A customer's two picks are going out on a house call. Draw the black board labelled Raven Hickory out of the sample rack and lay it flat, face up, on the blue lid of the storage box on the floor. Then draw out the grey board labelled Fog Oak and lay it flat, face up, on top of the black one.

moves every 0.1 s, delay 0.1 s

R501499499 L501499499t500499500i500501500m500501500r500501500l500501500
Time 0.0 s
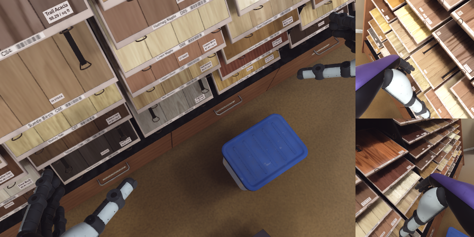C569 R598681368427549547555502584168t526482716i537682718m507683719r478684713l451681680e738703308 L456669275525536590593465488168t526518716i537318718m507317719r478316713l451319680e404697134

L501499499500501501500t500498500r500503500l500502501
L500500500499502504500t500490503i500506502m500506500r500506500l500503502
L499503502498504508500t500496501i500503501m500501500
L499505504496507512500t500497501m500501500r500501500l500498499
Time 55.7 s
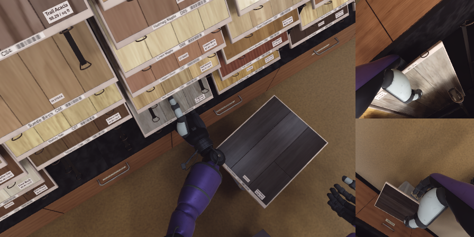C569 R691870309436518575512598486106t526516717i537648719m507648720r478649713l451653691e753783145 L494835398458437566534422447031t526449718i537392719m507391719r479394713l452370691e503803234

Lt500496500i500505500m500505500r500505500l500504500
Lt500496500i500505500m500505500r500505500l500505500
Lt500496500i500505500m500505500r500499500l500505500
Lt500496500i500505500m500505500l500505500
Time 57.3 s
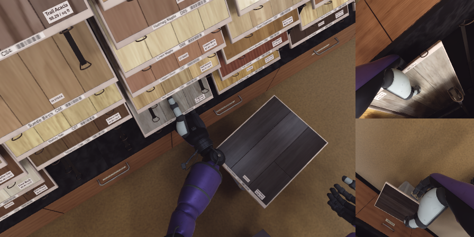C569 R691871309436518575512598486106t526516717i537648719m507648720r478649713l451653691e753783145 L494835398458437566534422448010t526434717i536398719m507398719r478397713l451396692e503802234

L510481487e490511492
L512479484e487508495
L513482482504501500500
L514491481
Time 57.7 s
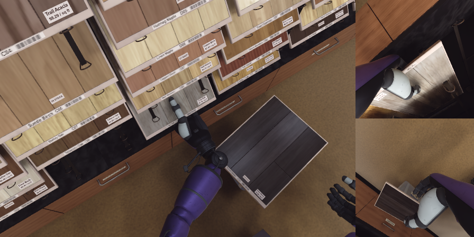C569 R691870309436518575511598486106t526516717i537648719m507648720r478649713l451653691e753782145 L498829392459439567534421449010t527433716i536397719m506397719r478397713l451396692e492806230

L513498482
L511504482
L513509480504500501500
L515515478
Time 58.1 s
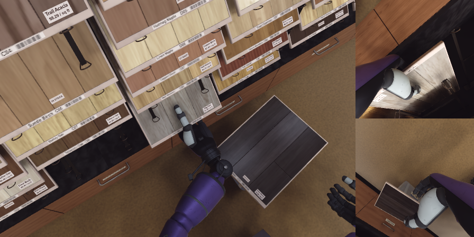C569 R691870309436518575511598486106t526516717i536648719m507648720r478649713l451653691e753782145 L504835383459438567534421448010t527433716i536398719m507397719r478397713l451398691e490811226

L515516477503499500500
L515514476t502476491i499517494r501505498e515520488
L515511476503500499500e513523484
L516510474e510521484
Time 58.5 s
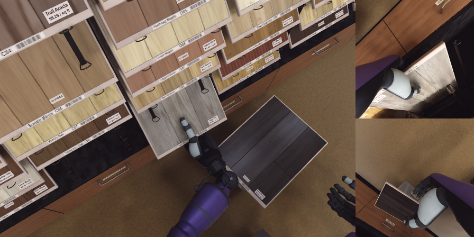C569 R691871309436518575512598486106t526516717i537648719m507648720r478649713l451653691e753783145 L510844372459439567534421449010t527434716i536398719m506397719r478398713l452398691e492820219

L518508471503500500500e509516487
L520510470e510514489
L520509471503500500500e512514490
L520508472e516519485
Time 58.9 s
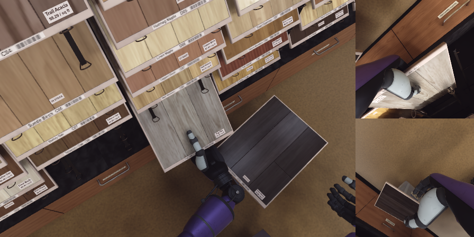C569 R691871309436518575511598486106t526516717i537648719m507648720r478649713l451653691e753783145 L519852359459440569533420450010t526434716i536398719m506398718r478398712l452399691e492828212

L519506471504499500500e519522480
L519504469e516519483
L520502468505499501500i500516495r500503499l500501500e512514487
L520499468e512512488
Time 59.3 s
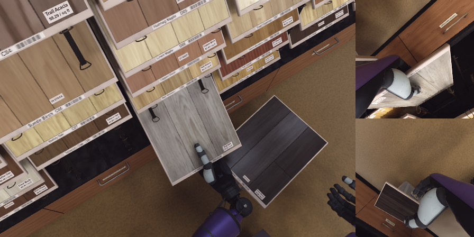C569 R691871309436518575511598486106t526516717i537648719m507648720r478649713l451653691e753783145 L527857345459440568533420450011t526435717i536398719m507398718r478398712l452400691e495836203

L520496469506499502500e517516482
L520491470e517516480
L521490469506499501500e513512485
L521486468505499501500e509509489
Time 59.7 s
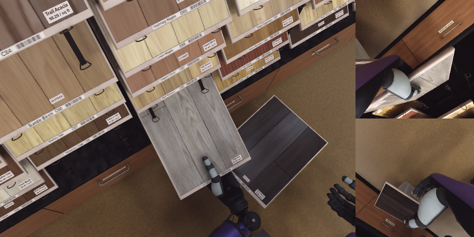C569 R691871309436518575511598486106t526516717i537648719m507648720r478649713l451653691e753783145 L536858331459440568533420450012t527435717i537397719m506396718r478397712l452400691e498844194

L521483468505499501500e511510486
L521481468506499501500t503474491i499518494m501510497r501503499e517514479
L520482467507498501500e518513480
L521483465507497501500e516509487
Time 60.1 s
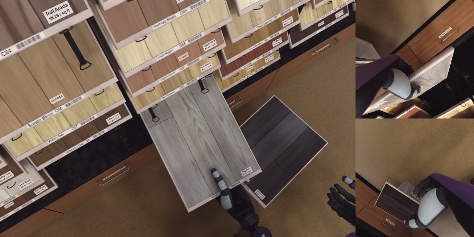C569 R691871309436518575511598486106t526516717i537648719m507648720r478649713l451653691e753783145 L546854316457447574529415456013t527433716i537394720m507394719r478396713l452400691e500851182

L522482466507497502500e515506492
L523481468508497502500
L521481471509497502500e522509483
L516483477510497503500e521509482
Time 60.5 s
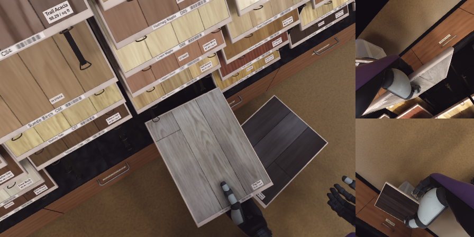C569 R691871309436518575511598486106t526516717i537648719m507648720r478649713l451653691e753783145 L555851302455454577526411462013t527432716i538393720m507393720r479395713l452400691e506855172

L511487484510498503500e513504492
L505490492e504499502
L501492498e499497507
Le497497509
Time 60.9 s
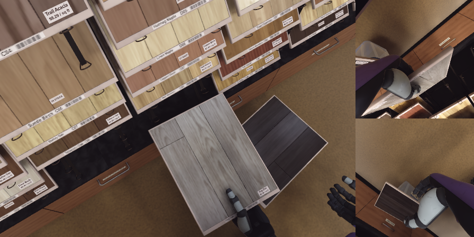C569 R691871309436518575512598486106t526516717i537648719m507648720r478649713l451653691e753782145 L558849297454455576525411462013t528432716i538393720m507393720r479395713l452400691e510857168

hold
hold
L501493498
L503493494508501504500
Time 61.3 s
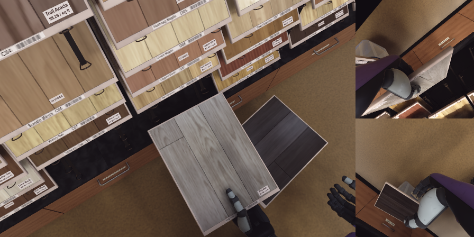C569 R691871309436518575512598486106t526516717i537648719m507648720r478649713l451653691e753783145 L558849297453454575526411461013t528432716i538393720m507393720r479395713l452400691e510857168

L505494488507504503500
L507494483506506503500
L509495478506508503500e475501490
L509496476507510503500e469500489
